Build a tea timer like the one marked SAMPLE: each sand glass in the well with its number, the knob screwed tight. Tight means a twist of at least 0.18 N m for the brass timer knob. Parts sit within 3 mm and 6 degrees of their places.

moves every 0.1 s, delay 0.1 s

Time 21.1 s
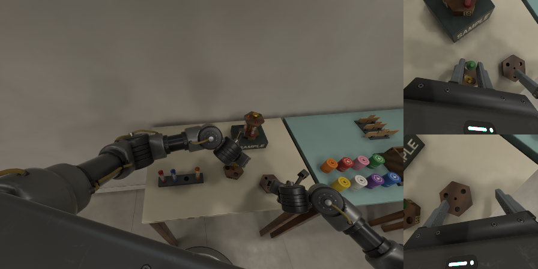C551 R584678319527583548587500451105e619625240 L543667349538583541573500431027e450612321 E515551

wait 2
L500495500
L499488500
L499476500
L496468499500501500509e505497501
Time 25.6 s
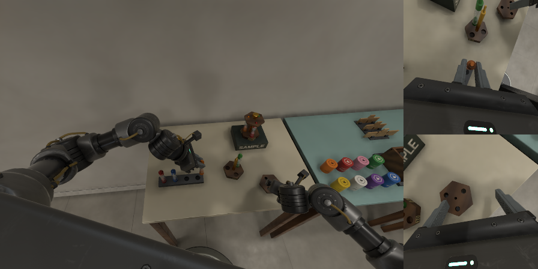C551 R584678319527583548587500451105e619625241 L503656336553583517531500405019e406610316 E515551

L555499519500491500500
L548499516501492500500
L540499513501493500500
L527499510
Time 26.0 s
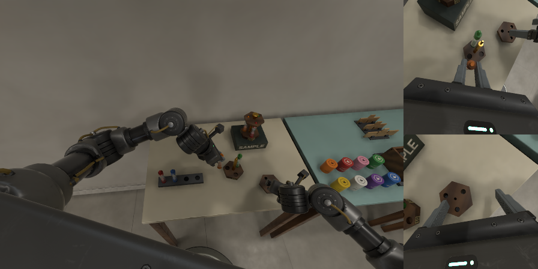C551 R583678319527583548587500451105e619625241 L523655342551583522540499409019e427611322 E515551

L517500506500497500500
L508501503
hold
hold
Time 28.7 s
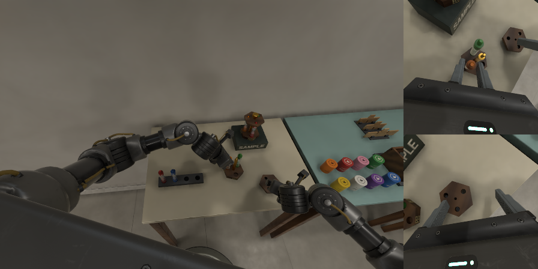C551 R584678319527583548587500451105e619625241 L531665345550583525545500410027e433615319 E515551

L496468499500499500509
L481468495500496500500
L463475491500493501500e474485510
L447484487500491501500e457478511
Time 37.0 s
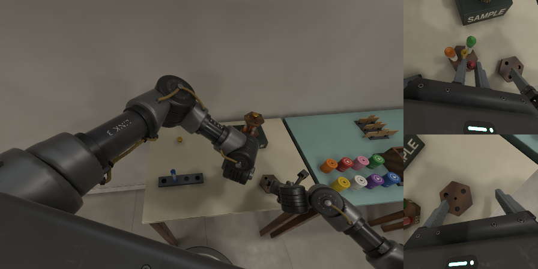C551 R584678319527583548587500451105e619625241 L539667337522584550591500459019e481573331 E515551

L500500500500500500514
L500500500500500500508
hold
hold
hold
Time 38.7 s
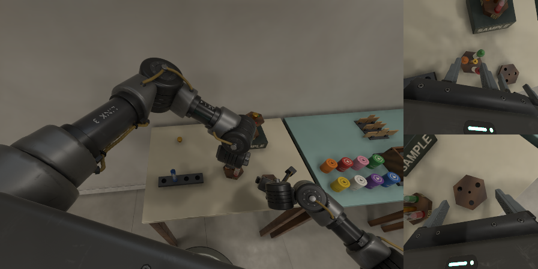C551 R573677321527583549588500452105e611629245 L529656345516588546596497474042e468565338 E515551

L457509531489483499500e459499511
L457509531489482499500
L457510530489482499500
L457513531490482499500
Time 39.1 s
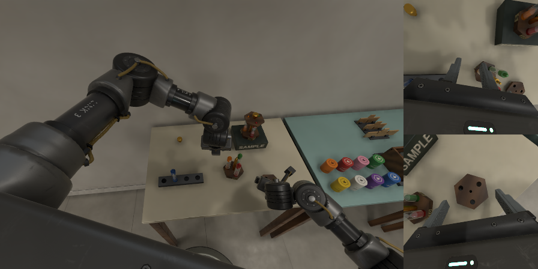C551 R573677321527583549588500452105e611629245 L515658355508593537600493494042e457564341 E515551

L458515530490483499500
L459516529490483499500
L460516529490483499500
L460518528490482498500
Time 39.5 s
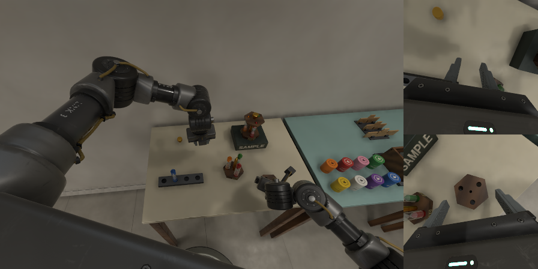C551 R573677321527583549588500452105e611629245 L499664367502597525598493518042e444567342 E515551

L460520528490482499500
L460520528489482499500
L462520527490483499500
L466517525491485499500
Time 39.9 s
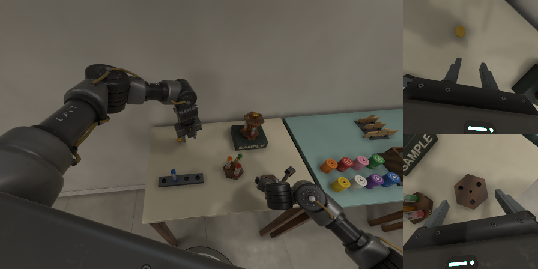C551 R573677321527583549588500452105e611629245 L484671377500599512591496541042e439572342 E515551

L472515520493488499500
L482509514495491499500
L488506509497494500500
L495503505
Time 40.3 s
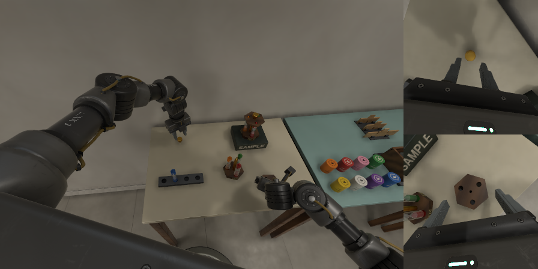C551 R573677321527583549588500452105e611629245 L472677385500600501583499556042e443577340 E515551

L497501502
hold
hold
hold
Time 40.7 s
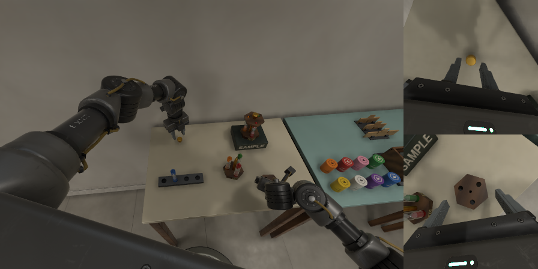C551 R573677321527583549588500452105e611629245 L471678387500600500581500558042e445578340 E515551

R501504502
R503509505
R506516510500501500500
R507520513
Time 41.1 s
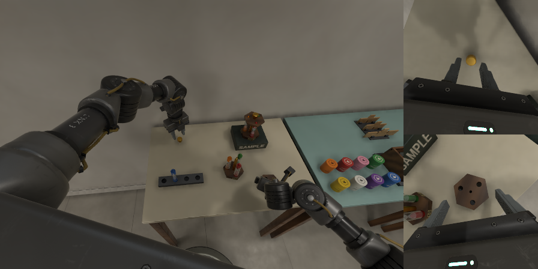C551 R573679322527583549588500452105e613627248 L471678387500600500581500558042e445578340 E515551

R507519512
R506514508500500501472
R503508504
R502504502
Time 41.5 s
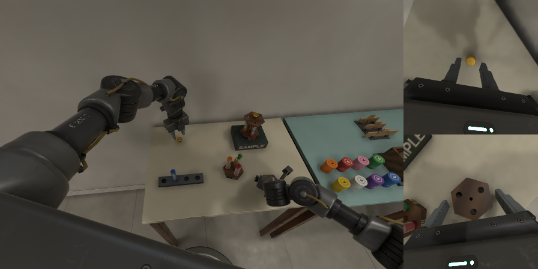C551 R576685326528583549587500451101e617619256 L471678387500600500581500558042e445578339 E515551

hold
hold
hold
R500501500500500500494
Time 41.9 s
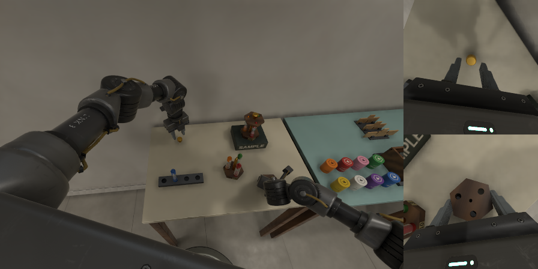C551 R576686327528583549587500451082e618618257 L471678387500600500581500558042e445578340 E515551

hold
hold
Re500498504
Re501492512
Re501486520
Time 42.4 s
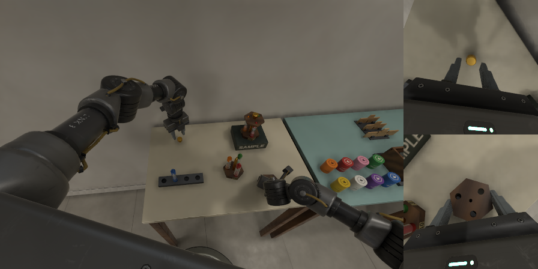C551 R576686327528583549587500451082e618618258 L471678387500600500581500558042e445578340 E515551

Re501481525
Re500479527
Re498478528
Re497477528
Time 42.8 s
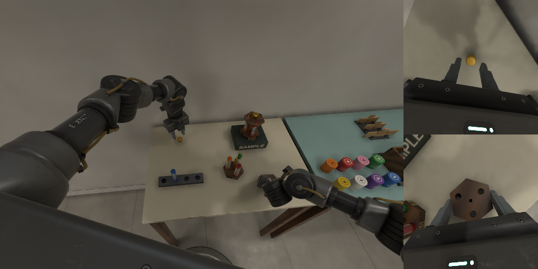C551 R576686327528583549587500451082e618612266 L471677387500600500581500558042e445578340 E515551

Re495475529
Re493474529
R500500500e493476526
R500496500e495484517
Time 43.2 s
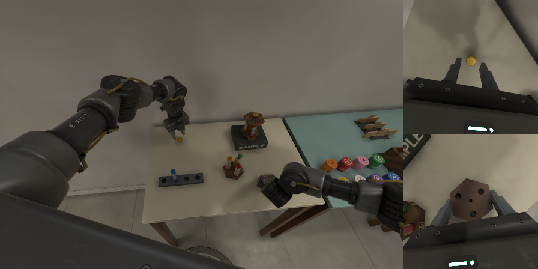C551 R576686327528583549587500451082e617603277 L471677387500600500581500558042e445578340 E515551

R499489500
R496478500500498500500
R491471500500494500500e500488508
R484470500500489500500e500483511
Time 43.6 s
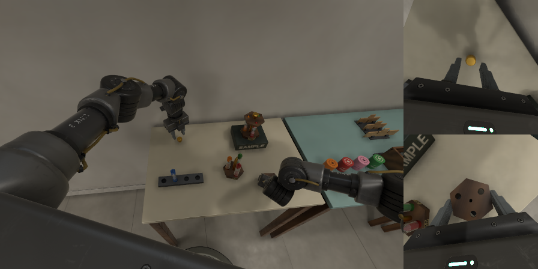C551 R575681327526583549588500452082e616598281 L471677387500600500581500558042e445578340 E515551

R477472500500485500500
R472476500500482500500
R471477500500480500500
R471478499500480500500
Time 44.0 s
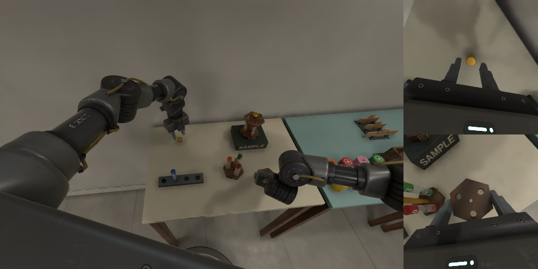C551 R567671327516583554596500471082e616592284 L471678387500600500581500558042e445578340 E515551

R471477498500480500500
R470478498500480500500e502491504
R470477499500480500500e502492503
R470478498500480500500e502491504
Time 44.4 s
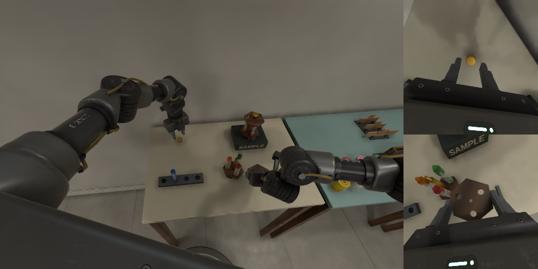C551 R556662326502583556600500497082e616588287 L471678387500600500581500558042e445578340 E515551

R471479498500481501500
R475482498500483501500
R480485498500487500500
R486489499500490500500
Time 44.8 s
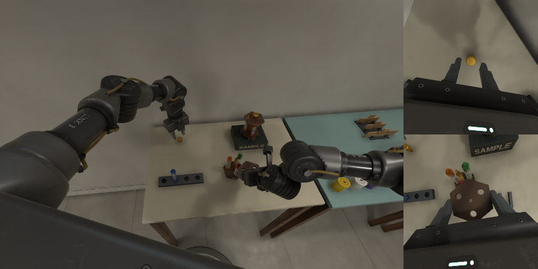C551 R545654325487583555597500523082e616583289 L471678387500600500581500558042e445578340 E515551

R491494499500494500500
hold
R499499499
hold
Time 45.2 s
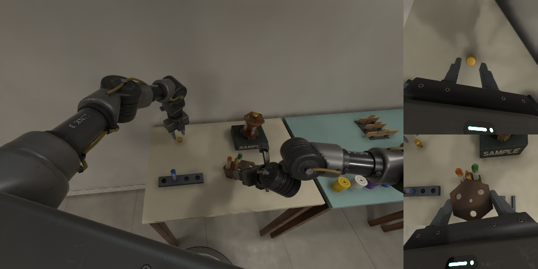C551 R543653325484583554596500528082e616583289 L471678387500600500581500558042e445578340 E515551

hold
R499500504
R497500510
R494500520
R491499529
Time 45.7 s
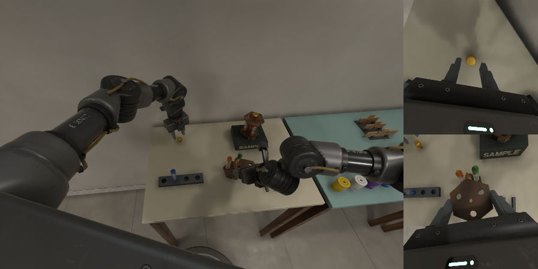C551 R542653328484583554596500528082e616582290 L471678387500600500581500558042e445578340 E515551

R489499535
R489500536
R491504530
R494508522
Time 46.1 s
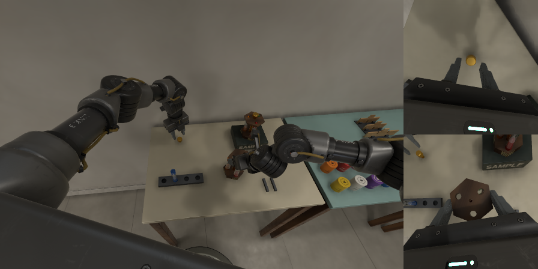C551 R538653340484583554596500528082e611582293 L471678387500600500581500558042e445578340 E515551

R497511511
R500512504
R501510500
R501509500
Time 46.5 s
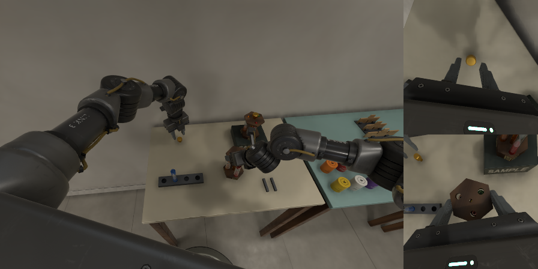C551 R537657345484583554596500528082e609585293 L471678387500600500581500558042e445578340 E515551

R500508499
R500509499
R500509499
R500508500
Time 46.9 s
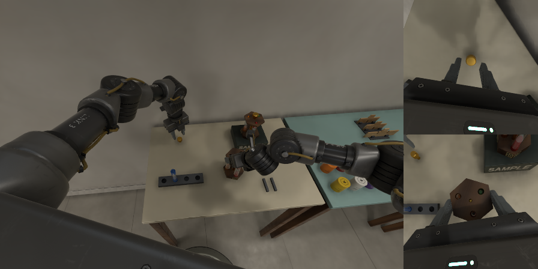C551 R537660345484583554596500528082e609586292 L471678387500600500581500558042e445578340 E515551

R500507500
R499505500
hold
R500501499
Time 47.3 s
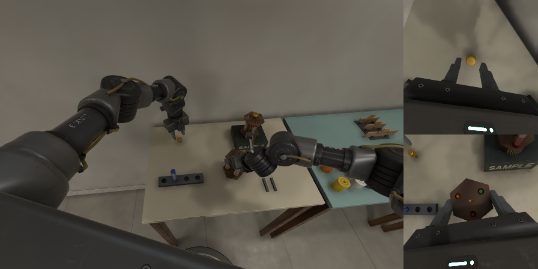C551 R537663345484583554596500528082e609588292 L471678387500600500581500558042e445578340 E515551

hold
hold
R500500500
R500500500500500500514
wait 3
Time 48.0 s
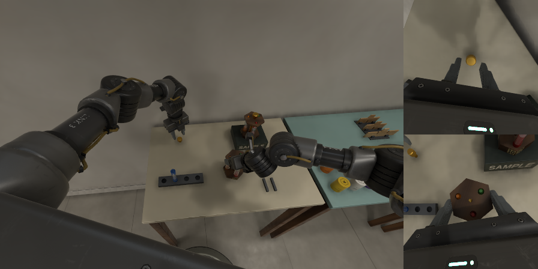C551 R537663345484583554596500528083e609588292 L471678387500600500581500558042e445578340 E515551

hold
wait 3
R501496497
R502490493
R504480486501500500500
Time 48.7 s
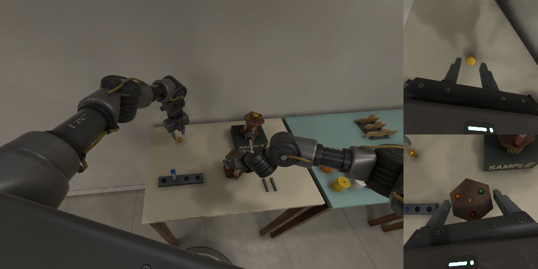C551 R537663344484583554596500528096e609588292 L471678387500600500581500558042e445578340 E515551

R505477480503500501500
R504491483507500502500
R502512488510500504500
R501527493513500504500e520539462
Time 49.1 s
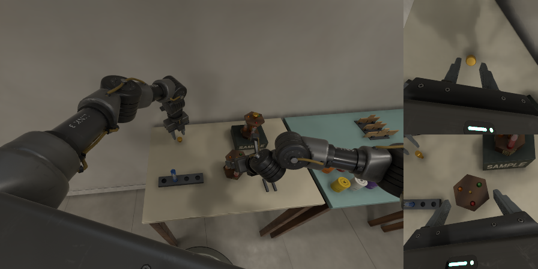C551 R539656339483580557596500528096e614586289 L471678387500600500581500558042e445578340 E515551

R502529496514500504500e516543459
R503529496514500503500e508543461
R503528497514500504509e500541464
R503529497514500504500e492539469
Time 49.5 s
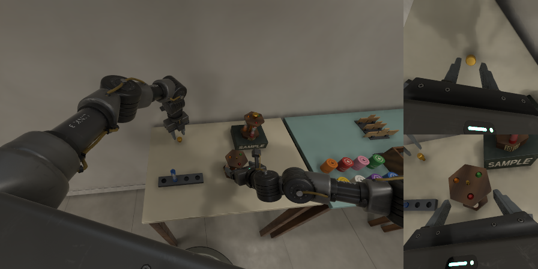C551 R538666336479569569596501528096e619601276 L471677387500600500581500558042e445578340 E515551

R503531497515501504500
R502528497514501503500
R502520497511500502500
R501510499507500501500
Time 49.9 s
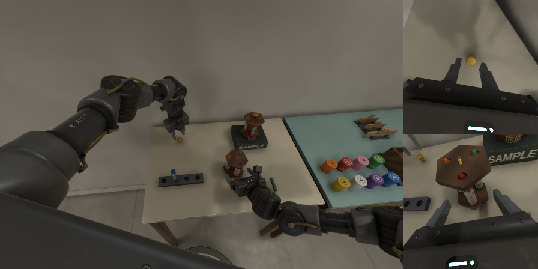C551 R540678335477556580596501527096e615614266 L471678387500600500581500558042e445578340 E515551

R500505499
hold
hold
hold
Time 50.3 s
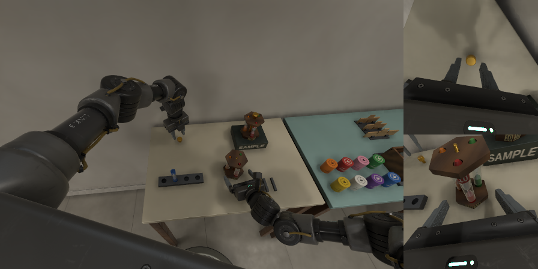C551 R540680335476550583596500527105e613617264 L471678387500600500581500558042e445578340 E515551

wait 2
R499502504 L500503500
R497505509 L501507500
R496509517 L501514499
R494511521501499500500 L501518499
